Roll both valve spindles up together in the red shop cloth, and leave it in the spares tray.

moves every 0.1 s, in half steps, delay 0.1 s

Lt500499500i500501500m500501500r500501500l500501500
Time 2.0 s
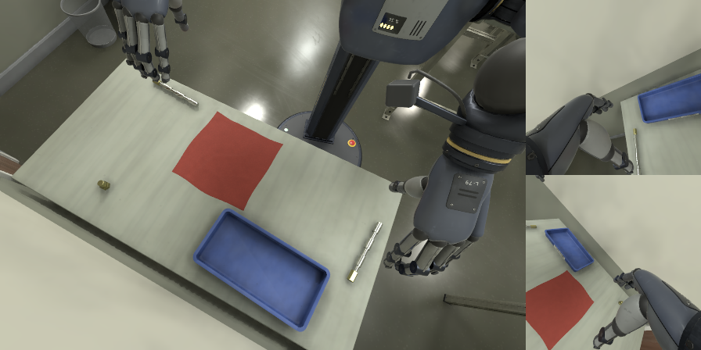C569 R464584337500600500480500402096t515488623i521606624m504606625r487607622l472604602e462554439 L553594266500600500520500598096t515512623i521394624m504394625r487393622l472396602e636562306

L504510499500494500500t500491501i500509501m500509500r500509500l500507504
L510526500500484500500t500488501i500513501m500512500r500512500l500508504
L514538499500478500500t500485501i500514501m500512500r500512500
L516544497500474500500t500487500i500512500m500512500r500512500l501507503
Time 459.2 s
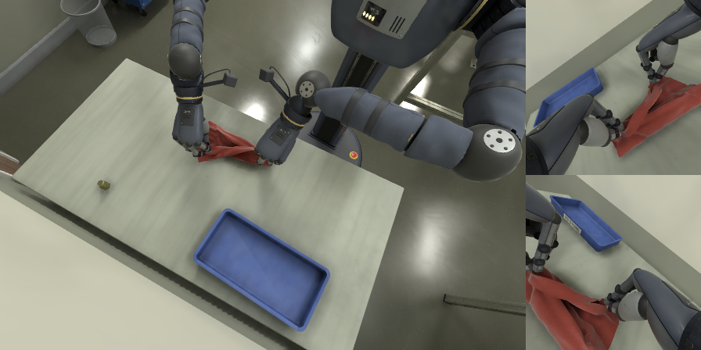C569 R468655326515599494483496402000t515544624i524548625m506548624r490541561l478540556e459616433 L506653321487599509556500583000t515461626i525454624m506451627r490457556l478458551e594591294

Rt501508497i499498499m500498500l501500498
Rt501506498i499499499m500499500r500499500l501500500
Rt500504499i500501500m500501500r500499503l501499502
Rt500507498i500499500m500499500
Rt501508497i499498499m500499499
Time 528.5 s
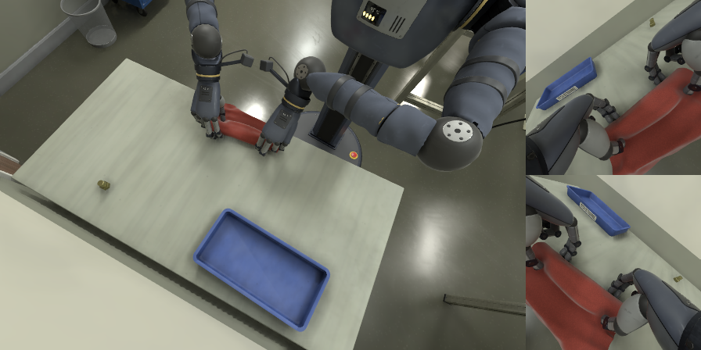C569 R475661348512599496481499402035t515521625i524571626m507571626r490540566l478540560e459609452 L509661335489599504549502587038t515479624i524426625m506426625r490459566l479461560e584595301

Rt500511498i499495499m500494498r500500497l500500498 Li500504500m500504500
Rt501513498i499494499m500492498l501500497 Lt500497500i500504500m500504500r500500501l500500501
Rt501513497r500500497 Li500501500m500501500
Rt501514497i500494499m499492498r500500497l501501498 Lt500491498i499504499m500503499r500499498l500500498
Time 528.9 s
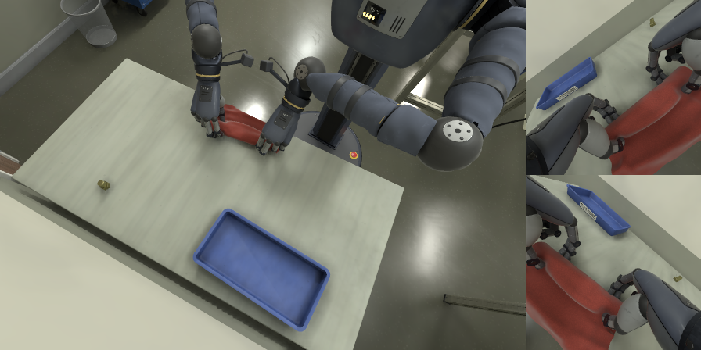C569 R475661348512599496481499402032t515523624i523569625m507570625r490540564l479540557e459609452 L509661335489599504549502587032t515477624i524429625m506431625r490460566l479461560e584595301

Ri500493499r500500497l501500498 Lt501486497i499507499m500505499r500500497
Rr500500497l500500498 Lt501486497i499508499m500506499r500500497l501500497
Rt501515496i499493498m500491497r500500497l500500498 Lr500500497l501499497
Ri499493498m500491498l500500498 Lt501486497i499509498m499506498r500500497
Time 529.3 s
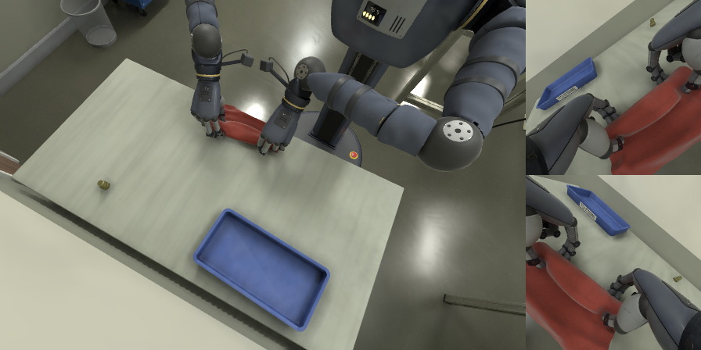C569 R475661348512599496481499402031t516523624i524569626m506570625r490540560l479540555e459609452 L509661335489599504548502587029t515475624i524429626m507432625r490460563l479461557e584595301

Rr500501497l500501498 Lt501485497r500500497l500500498
Rl500501498 Lr500500497l500500498
Lm500506498l500500498
Rr500501499l500501499 Lr500499497l500499498
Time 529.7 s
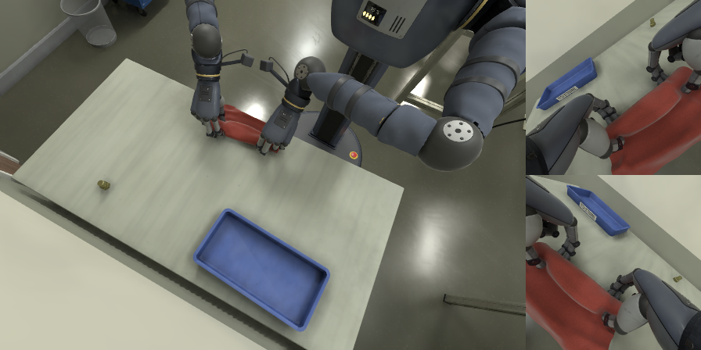C569 R475661348512599496481499402030t516523624i524567625m506569625r490541557l478541552e459609452 L509661335489599504548502587029t515475624i523430626m506433625r490460559l479460554e584595301

Rl500501499 Ll500499498
Rr500501499
Rr500502499 Lr499499499l500499499
Ll500499499
Lr500499499
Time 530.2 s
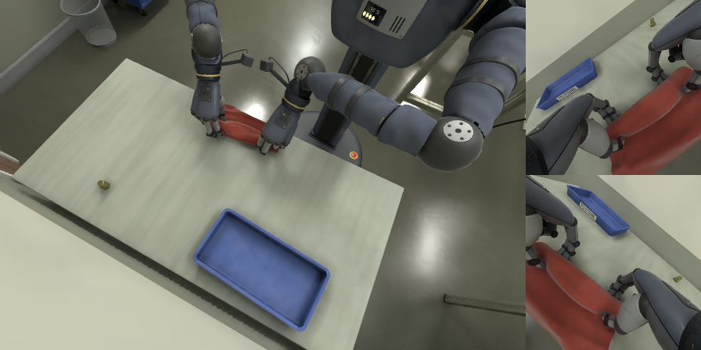C569 R475661348512599496481499402030t516523624i524567625m506569625r490543556l478542551e459609452 L509661335489599504548502587029t515475624i523430626m506433625r490458556l478458551e584595301

Lr500499499
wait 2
R500502500 L500500500
R500498500 L500498500r500499500
R500496500 L500494500
R500494498t500514497i499495499m500493498 L500490498
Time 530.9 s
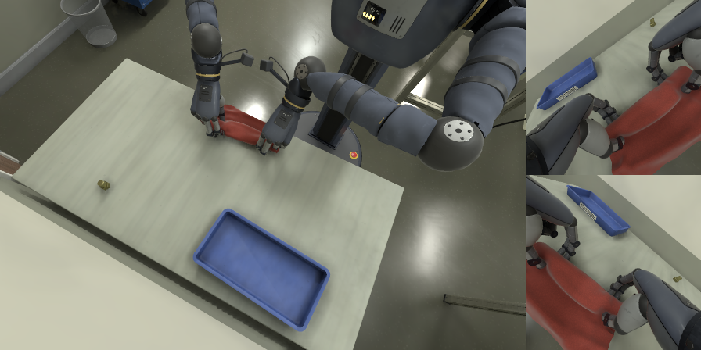C569 R475660348512599496481499402029t516523624i524566625m506569625r490543556l478542551e459608453 L509660335489599504548502587028t516474624i523430625m506433625r490457556l478458551e584595300

R500492498t500508499i500499500m500496499r499500501 L500490498
R500492498m500496499r500499502l501499502 L500492498t500492498i500505499m500504499
R500492498t500506499i500499500r500499503l501499503 L500492498t499495499r500501501l500500501
R502492498t500507499i500498500m500495499 L500494498t499498500i500501500m500502500
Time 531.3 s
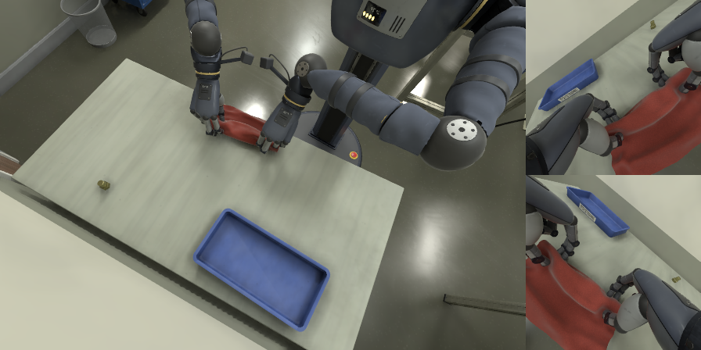C569 R475659348512599497481499402023t516528624i524565625m506567625r490542558l479541553e459608452 L509658335489599504549502587015t516466623i523436624m506436624r490457556l478458551e584593300

R502494498t500507499i500497500m500495499r499500500l501500500 Lt499502501m500500501r500501502l501501502
Rt500504499i500499500m500497499r500500498l500500499 L500498500l501501502
Rt499501500i500499500m500498500r500500499 Lr500501503l501501502
Rt499499500 Lt500501500i501500501r500501503l500501503
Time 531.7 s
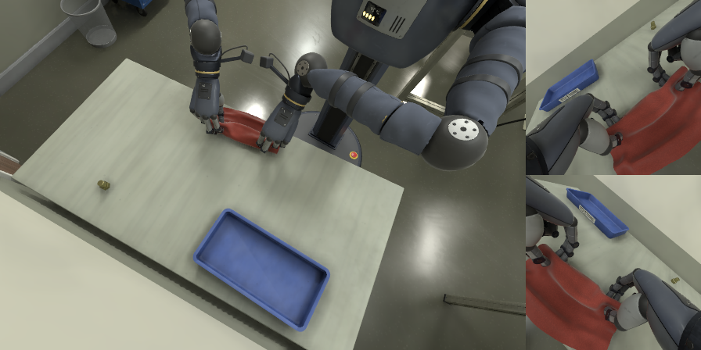C569 R475658348512599497481499402015t516533623i524563625m506563624r490542558l478541552e459608452 L509658335489599504548502587017t515468624i523436624m506436625r490458559l479459553e584593300

Rt499498501i500501500r500499502l500499502 Lt500502500r500501503
Ri500501500r500499503 Lr500501503l500501502
Rr500499503l501499503 Ll501500502
Rt500499500r500500503 Lr500500502
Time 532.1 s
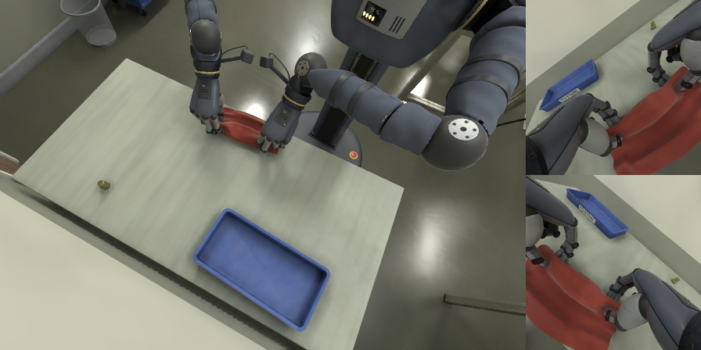C569 R475658348512599496481499402018t515530624i524563625m506563625r490541560l478540555e459608452 L509658335489599504549502587018t515470624i524436625m506436625r490460563l479461556e584593300

Rr500500503l501500502
Rl500500502 Ll500500501
Lr500500501
Rr500499501
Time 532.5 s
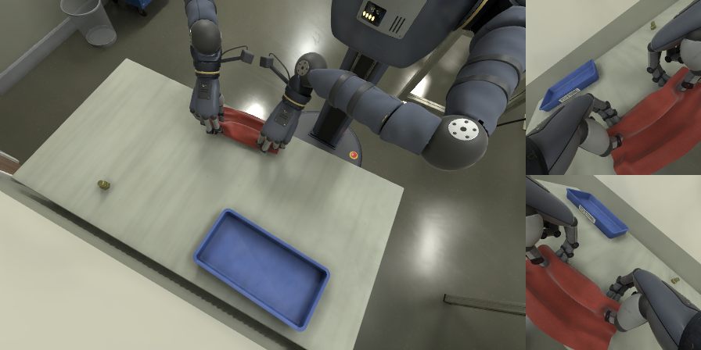C569 R475658348512599497481499402019t515529624i524563625m506563625r490541563l479540557e459608452 L509658335489599504549502587019t515470624i524436625m506436625r490459564l479460558e584593300

Rm500500501l500500501
R500498500t500497501i500503501m500503501r500500501 L500498500t500503500i500497500m500497500l500500501
R498496500t500490501i500510501m500510501r500500501l500500501 L500494500t500510501i500490501m500490501r500500501
R500492500t500486501i500515501m500516500r500500502l500500501 L500490500t500515500i500485500m500485500
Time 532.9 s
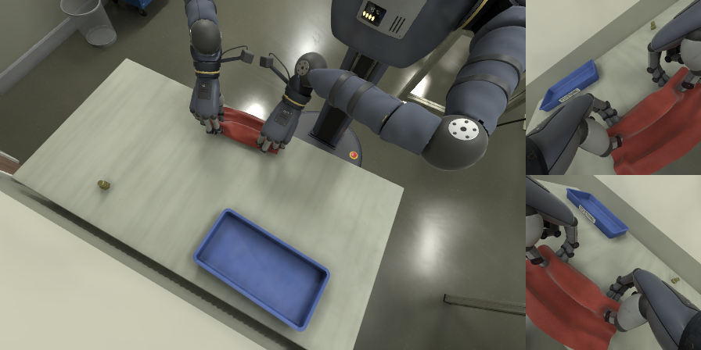C569 R475658348512599497481499402026t515526625i524567626m506567626r490541564l478540558e459608452 L509657335489599504549502587026t515473624i524432626m506432625r490459565l479460559e584593300

R502490502t500487500i500513500m500514500 L500490498t500513500i500488500m500487500r500500501l500501501
R506488499m500508499 L500490498501500504500t500508500
R512488497500500498500 L502488500503500505500
R517488494499498494500 L502488500506500507500e516506490
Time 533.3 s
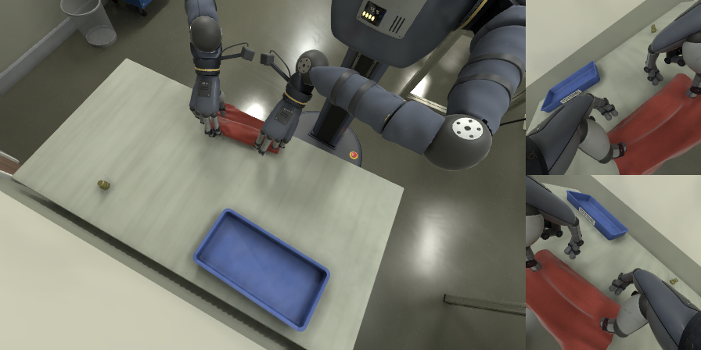C569 R476655348513599496481499402052t515513625i524580626m507580625r490540566l478540559e459608452 L509655335487599505548502587051t515486624i524420626m506420625r490460566l478461560e585592299

R521486491500498492500 L502488502508502508500
R523484491500500492500 L502490502508502510500
R525484492498500492500 L502490500509502512500
R527486492498498492500 L502492500509502512500
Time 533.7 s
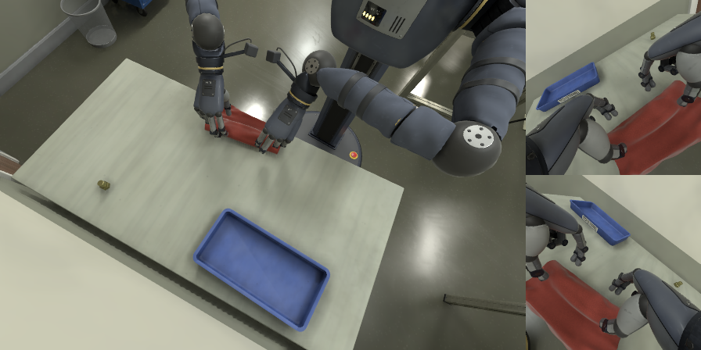C569 R481652346519598496481499402052t515513625i524580626m507581625r490540566l478540559e458608450 L509653335479597512550500587052t515487624i524420626m506420625r490460566l478461560e590593297

R527488492500498492500 L502492502509500512500
R517492494 L502496502506500509500
hold
L500500500
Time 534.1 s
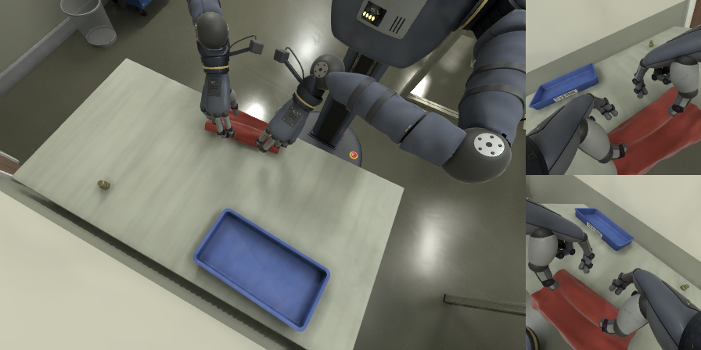C569 R485650345522597496482500402052t515513625i524580626m507581625r490540566l478540559e458610448 L509651336473595516550500587052t515487624i524420626m506420625r490460566l478461560e593594295

hold
hold
Lt500502500i499497500m500503499
Lt500509501i497489501m499516491
Lt500517500i495483500m499532474
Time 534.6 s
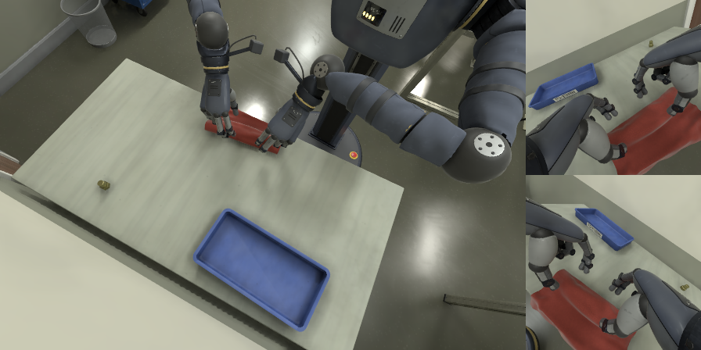C569 R485650345522597496482500402052t515513625i524580626m507581625r490540566l478540559e458610448 L509651336473595516550500587053t515488624i523418626m506422624r490460566l478461560e593594295

Lt500521499i494483499m500531457
Lt500516498i494485497m501518465
Lm501505478
hold
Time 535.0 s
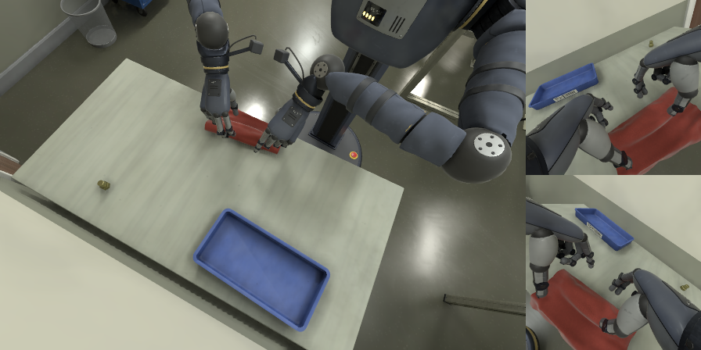C569 R485650345522597496482500402052t515513625i524580626m507581625r490540566l478540559e458610448 L509651336473595516550500587069t515510624i516396624m506456581r490460566l478461560e593594295

Lm500500496
hold
Rt500498500i500503500m500497499
Rt500492501i498510501m499484492
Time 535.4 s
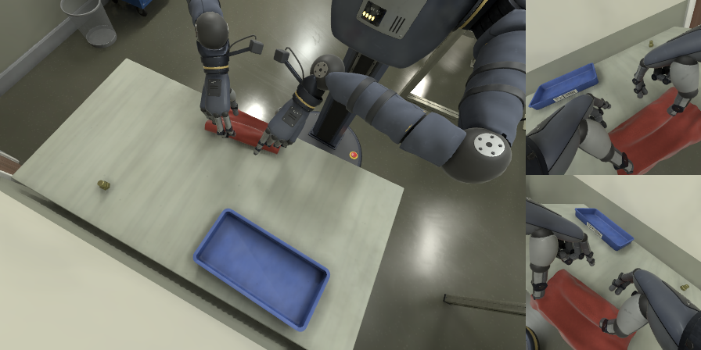C569 R485650345522597496482500402053t515513625i524581626m506580625r490540566l478540559e458610448 L509651336473595516550500587071t515512623i515394624m506457575r490460566l478461560e593594295

Rt500483500i495516500m499469475
Rt500479498i494517499m500469458
Rt500483498i496514498m498483465
Rt500491498i497510498m501494481
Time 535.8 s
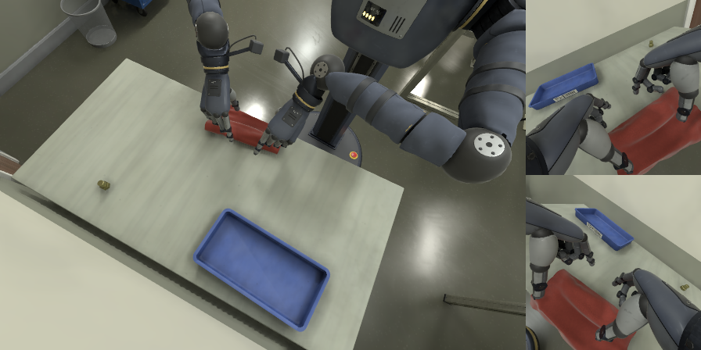C569 R485650345522597496482500402068t515491624i518602625m505545584r490540566l478540559e458610448 L509651336473595516550500587071t515512623i515394624m506457575r490460566l478461560e593594295

Ri497504498m501498493
Rm501499494
hold
hold
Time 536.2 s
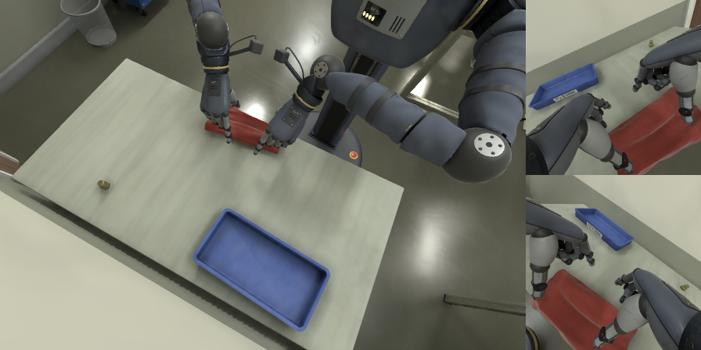C569 R485650345522597496482500402070t515488623i515602625m506543575r490540566l478540559e458610448 L509651336473595516550500587071t515512623i515394624m506457575r490460566l478461560e593594295

hold
hold
hold
hold
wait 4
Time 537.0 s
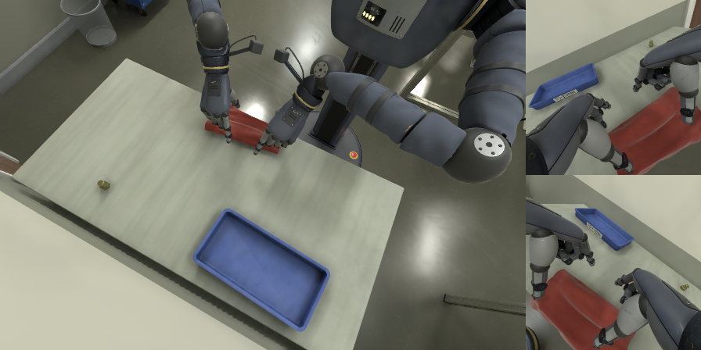C569 R485650345522597496482500402069t515488623i515602625m506543574r490540566l478540559e458610448 L509651336473595516550500587071t515512623i515394624m506457575r490460566l478461560e593594295

hold
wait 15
R502508500t500508501i500497500 L502506500t500498501i500503501
R500516500t500517501i500489500 L502514500t500489501i500511502
R500520500t500516501 L502518500t500488501i500511501
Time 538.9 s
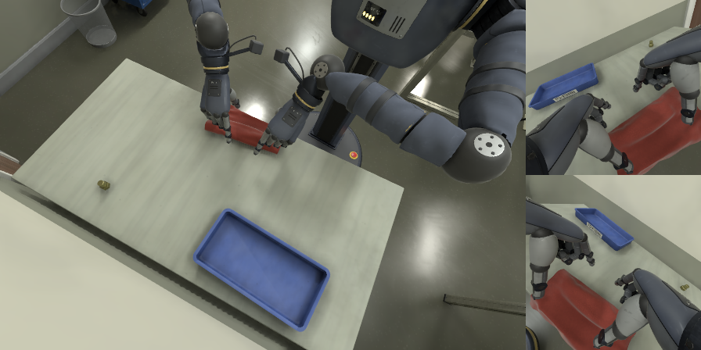C569 R485651345522597496482500402063t515493624i515598626m506543574r490540566l478540559e458610448 L509652336473595516550500587069t515511623i515396624m506457575r490460566l478461560e593595295

R500520500t500514501i500493499 L502518500t500488500i500513500
R500520500t500507500i500491499 L500518500t500493500i500512500
R500518500t500506500i500495500 L500516500i500512500
R500518500t500504500i500495500 L500516500t500496498i500506500
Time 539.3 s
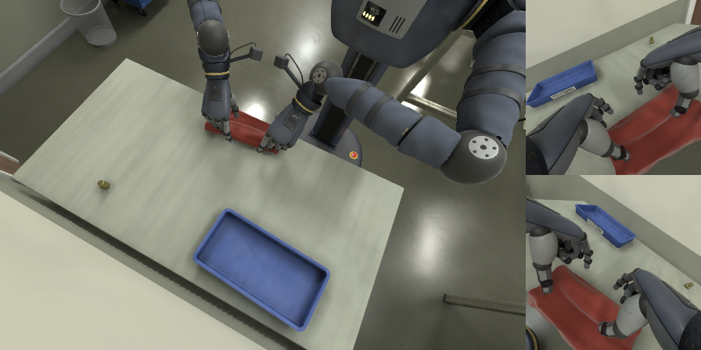C569 R485656344522597496482500402040t515509624i515585625m506543574r490540566l478540559e459612448 L509656335473595516550500587046t515496625i515414625m506457575r490460566l478461560e594597295

R500516500i500496500 L500516500t500494500i500501500
R500514500t501513499i501485499m500500498r500500498l501500499 L500512500t500490500i500509499m500500499r500500499l501499499
R500512500t500502500i500496500m500501500r499500500l501499501 L500510500t500497500i500502500r500500501l501500500
R500512500t500498500i500502500m500500501r500500501 L500508500t500497500r500500501
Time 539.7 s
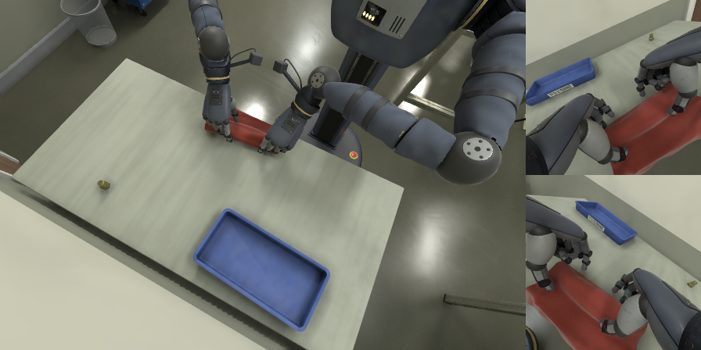C569 R485659344522597496482500402026t515518624i516575625m506543573r490540565l479540559e460613448 L509659335473595516550500587034t515489624i515422625m506457574r490459565l479461559e593599296

R500510500i499506500m500500501r500500501l500500501 L500508500
Lt500498500m500500501
hold
hold
